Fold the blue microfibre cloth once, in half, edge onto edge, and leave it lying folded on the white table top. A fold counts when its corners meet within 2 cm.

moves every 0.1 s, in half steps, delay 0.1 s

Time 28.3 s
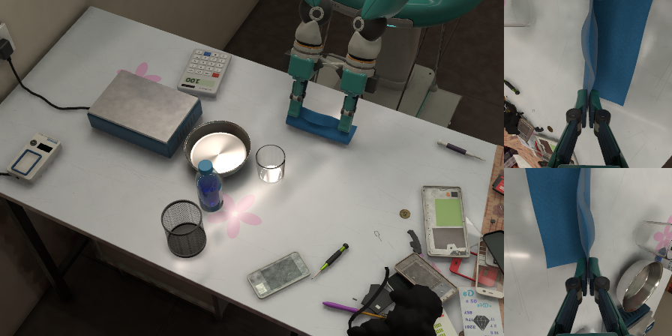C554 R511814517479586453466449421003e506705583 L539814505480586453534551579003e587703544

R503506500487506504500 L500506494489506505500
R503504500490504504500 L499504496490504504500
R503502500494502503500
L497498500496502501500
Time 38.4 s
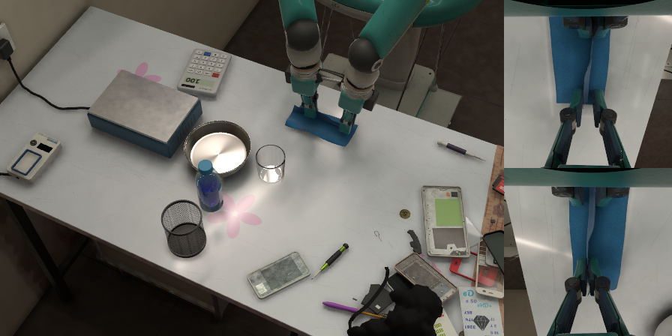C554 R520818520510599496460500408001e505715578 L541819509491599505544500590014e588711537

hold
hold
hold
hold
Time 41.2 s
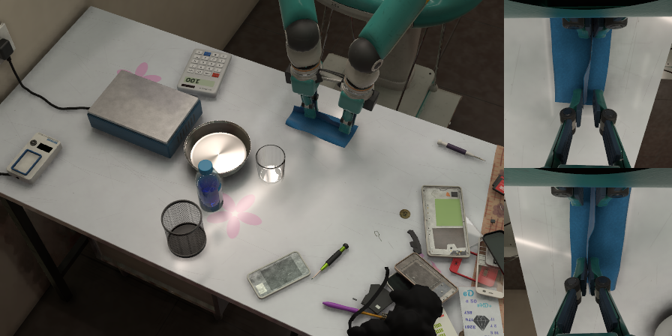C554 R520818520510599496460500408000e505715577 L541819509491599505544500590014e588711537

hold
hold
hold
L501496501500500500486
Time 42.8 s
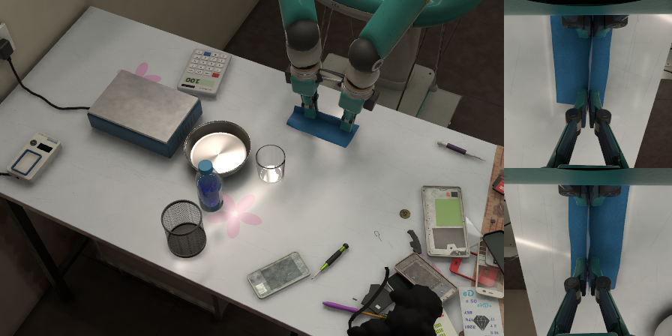C554 R520818520510599496460500408003e505715578 L541819509491599505544500590001e588711537

hold
hold
hold
hold
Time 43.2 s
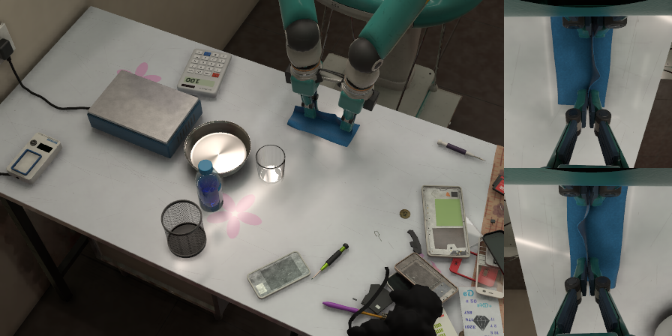C554 R520818520510599496460500408004e505715577 L541819509491599505544500590005e588711537

L500496500
hold
hold
hold
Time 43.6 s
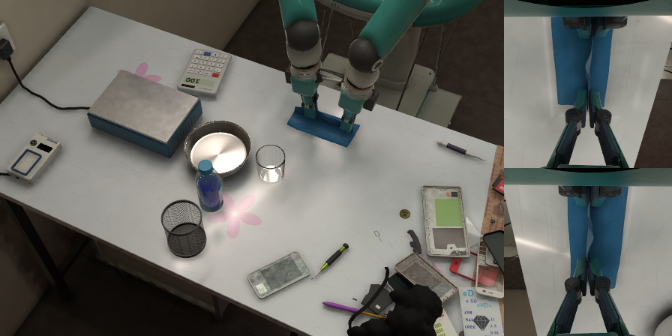C554 R520818520510599496460500408000e505715577 L541819509491599505544500590000e588711537

hold
hold
hold
hold
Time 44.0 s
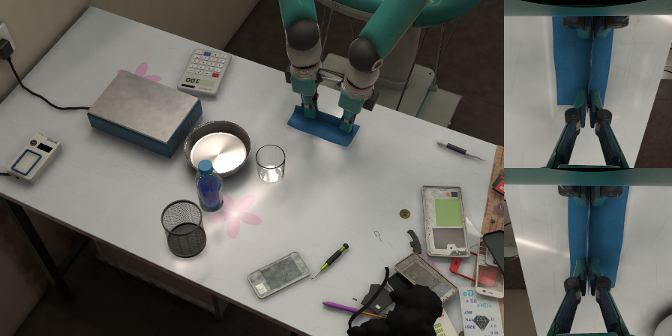C554 R520818520510599496460500408004e505715578 L541819509491599505544500590005e588711537

hold
hold
hold
hold
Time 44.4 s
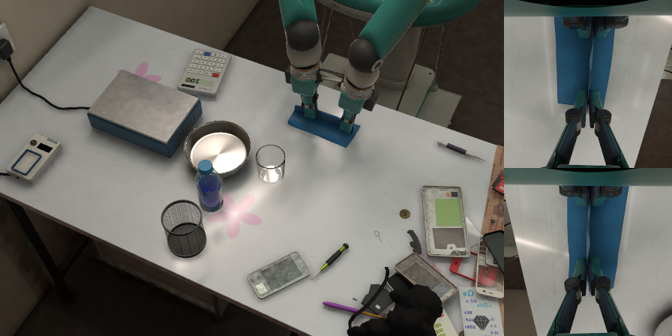C554 R520818520510599496460500408001e505715577 L541819509491599505544500590000e588711537

hold
hold
hold
hold
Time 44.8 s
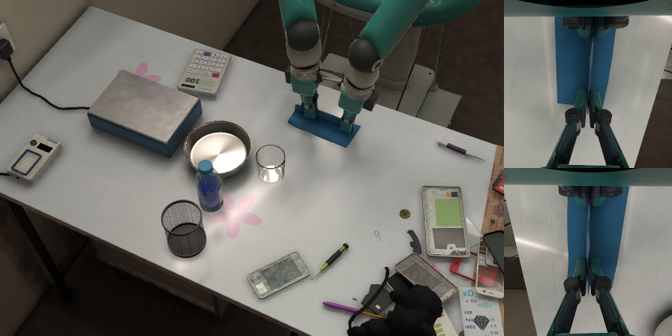C554 R520818520510599496460500408003e505715577 L541819509491599505544500590002e588711537

hold
hold
hold
hold
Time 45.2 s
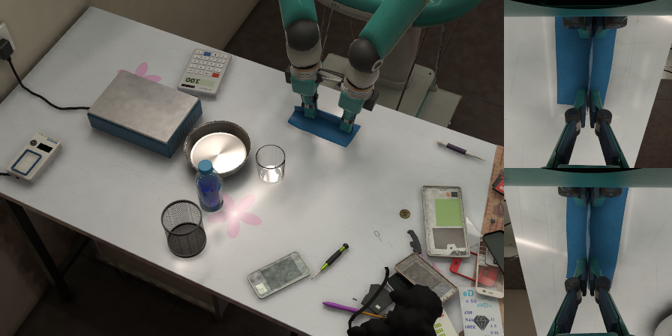C554 R520818520510599496460500408005e505715577 L541819509491599505544500590004e588711537

hold
hold
hold
hold
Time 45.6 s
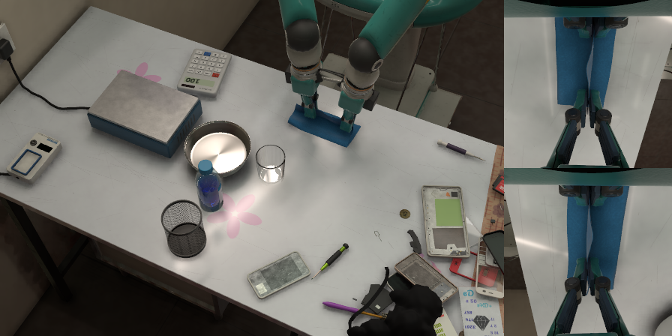C554 R520818520510599496460500408004e505715577 L541819509491599505544500590004e588711537

hold
hold
hold
hold
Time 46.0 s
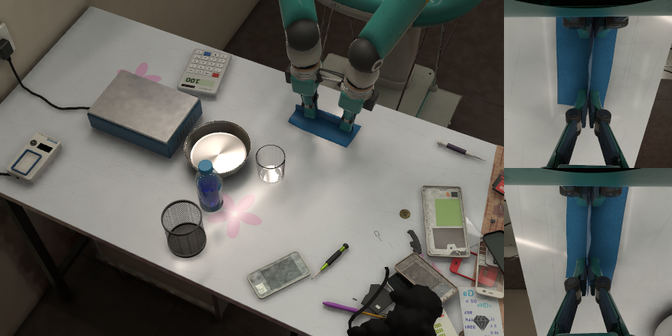C554 R520818520510599496460500408000e505715578 L541819509491599505544500590005e588711537

hold
hold
hold
hold
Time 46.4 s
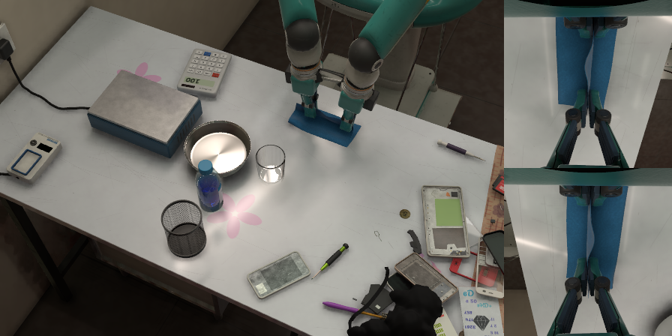C554 R520818520510599496460500408000e505715577 L541819509491599505544500590004e588711537

hold
hold
hold
hold
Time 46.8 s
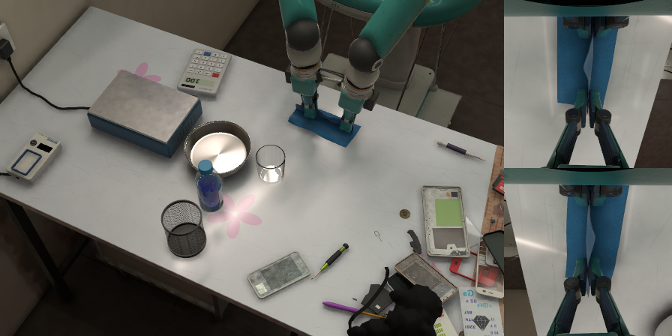C554 R520818520510599496460500408002e505715578 L541819509490599505544500590000e588711537

hold
hold
hold
hold
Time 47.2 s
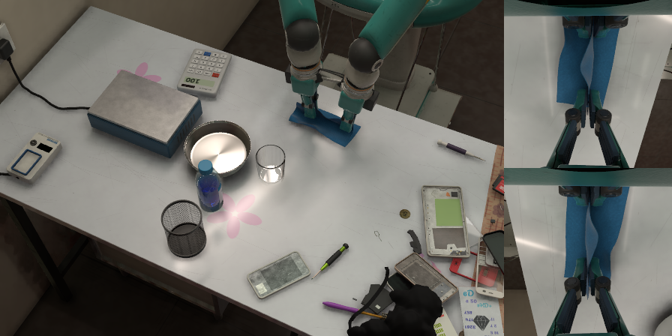C554 R520818520510599496460500408002e505715578 L541819509491599505544500590002e588711537

hold
hold
hold
hold
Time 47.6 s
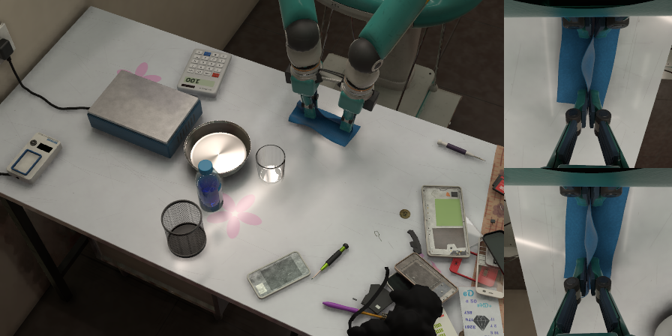C554 R520818520510599496460500408004e505715577 L541819509491599505544500590005e588711537

hold
hold
hold
hold
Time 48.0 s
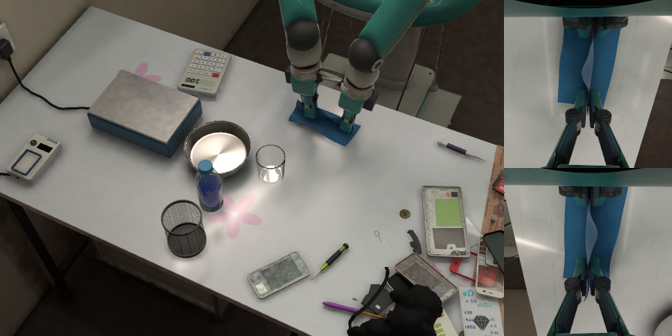C554 R520818520510599496460500408000e505715578 L541819509491599505544500590003e588711537

hold
hold
hold
hold
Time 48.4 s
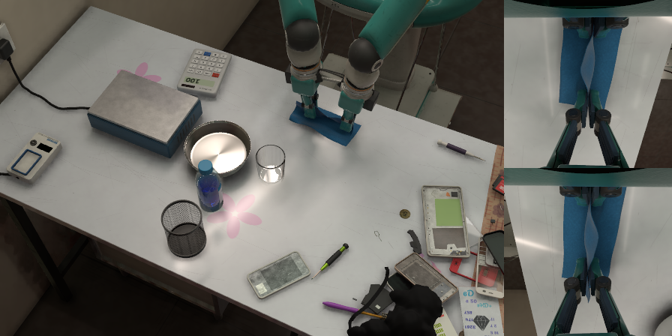C554 R520818520510599496460500408002e505715578 L541819509491599505544500590005e588711537

hold
hold
hold
hold
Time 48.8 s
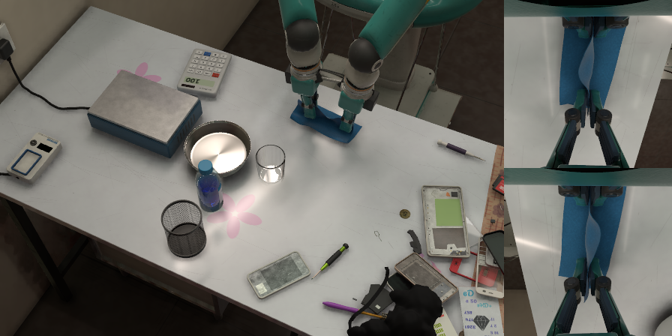C554 R520818520510599496460500408004e505715577 L541819509491599505544500590004e588711537

hold
hold
hold
hold
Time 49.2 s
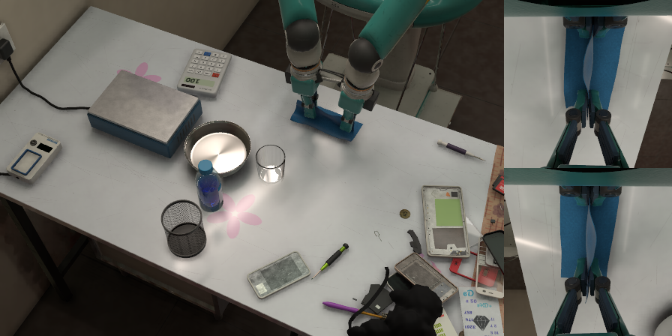C554 R520818520510599496460500408005e505715577 L541819509491599505544500590002e588711537

hold
hold
hold
hold
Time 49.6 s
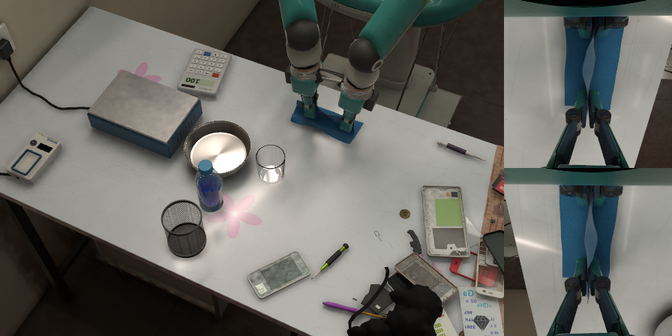C554 R520818520510599496460500408000e505715578 L541819509491599505544500590005e588711537

hold
hold
R501494501497502500504 L501494501499500501504
R501494501494502503500 L503492500494500503500
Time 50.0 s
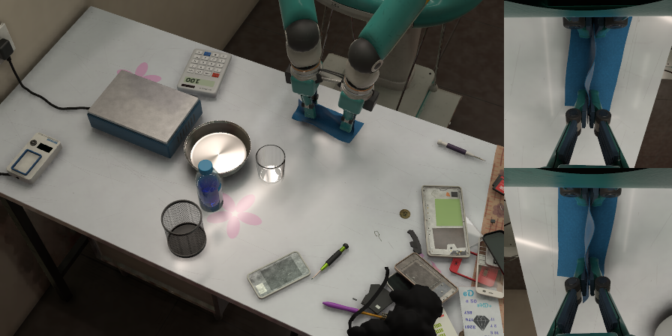C554 R520818520510599496460500408002e505715577 L541819509491599505544500590002e588711537

R503494503491502505500 L503492500490500504500
R503494503487502507500 L503494503487502507500
R503492503481502509500 L503492503483502508500
R503492503477504511500 L504492502477502511500
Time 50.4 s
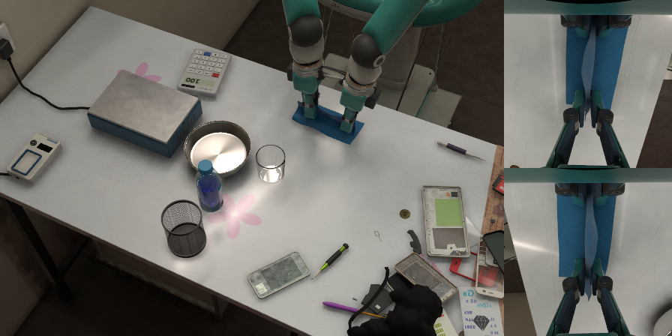C554 R521818520507599490459493409007e506712579 L541818509488599499545507589007e590708538

R504492504477504511500 L504492502474500511500
R505492506477504511500 L506492503477500511500
R506494503478502509500 L504494502478502509500
R506496503481502509500 L504496502481502509500
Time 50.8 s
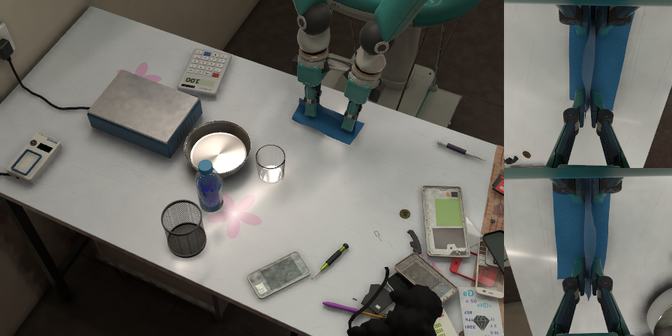C554 R521817521498596474458475413007e507707582 L542817510480596483544525586007e592704541

R504496504483504508500 L503496503483500508500
R503496503483504508500 L504496502483500508500
R503496503481504509500 L504496502481502509500
R504496502481504509500 L504496502481502509500
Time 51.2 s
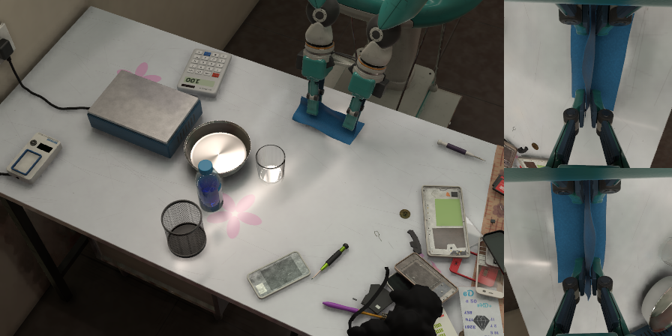C554 R522817521492592461458462418007e509705582 L543817510474592471543538582007e593703541

R504496502478504509500 L501496501478500509500
R503496500477504511500 L500496503477500511500
R503498500478502509500 L500496503480502511500
R503498500483502508500 L499498501484502509500
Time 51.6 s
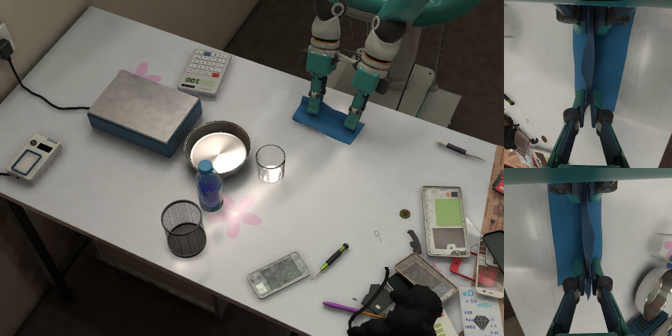C554 R523817522485584449459447426007e512706582 L543817510468585457541553574007e593703541

R501498501489502505500 L499498501489500505500
R500496500491502503500 L500498503493500504500
hold
hold
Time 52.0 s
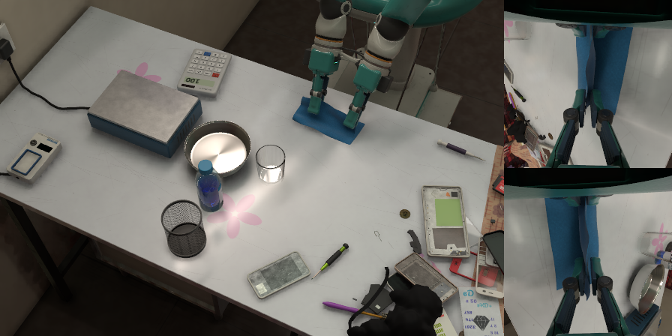C554 R523817522481578441461439432007e513707580 L543818511464579451539561569007e593705540

hold
hold
R500496503510500496515 L501496501509500495515
R501494504519500491500 L503494503517500489500
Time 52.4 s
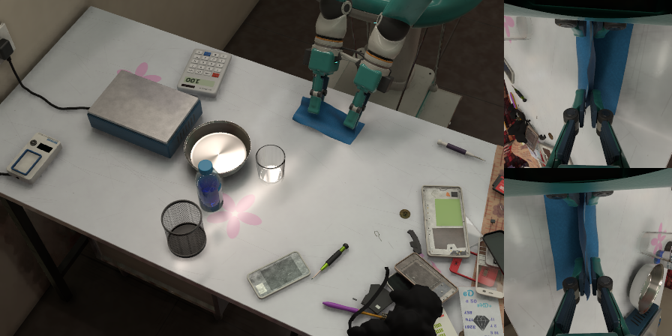C554 R523817522480578441461438432007e513707580 L543818511463579450538561569007e593705539

R501492504523500487500 L504494502522500485500
R503494506527500485500 L504496504526500484500
R504496504525500485500 L503498503526500487500
R506496503519500488500 L500498503520502489500
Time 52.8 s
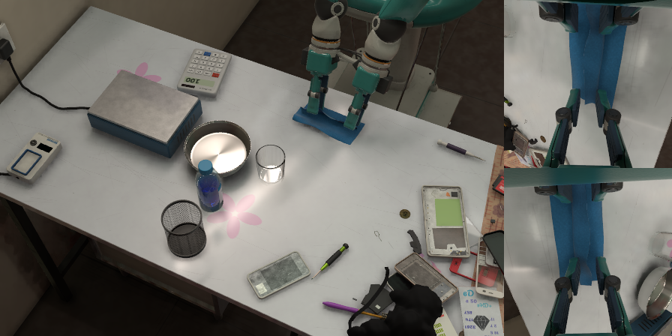C554 R523817523487588454456454423022e511705582 L544818511472588463544546577022e594703541

R504498504517500489500 L501498504517502489500
R503500506519500491500 L504498504517500489500
R503500506520500489500 L504498504519500491500
R504500507520500489500 L504500504520500489500
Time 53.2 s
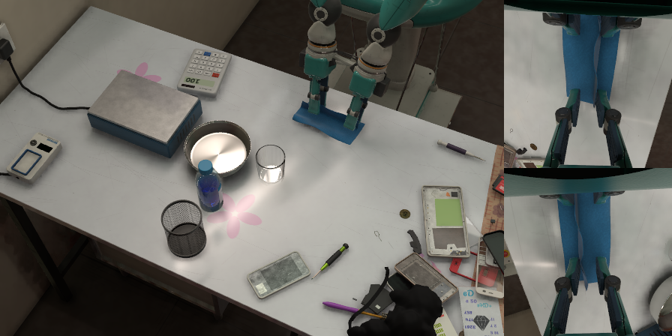C554 R524817523495594467452468418022e509705583 L544818511479595476547532582022e593703541

R505502509520500489500 L505502506522502488500
R508504509523500487500 L505502509523502487500
R508504509525500485500 L507502510524502488500
R508502509520500486500 L505502509522502488500
